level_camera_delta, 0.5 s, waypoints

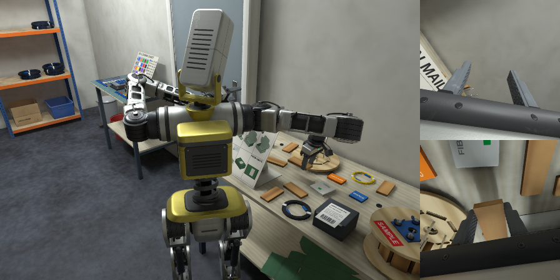R 429 732 1158, -10 98 14, -78 1 -62, 45. L 111 451 1364, 79 0 61, 35 -82 -45, 63. Base. Camera 1620, -1 46 89, 100 2 0

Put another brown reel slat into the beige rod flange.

R501390580503502504490 L500499500 B500500500
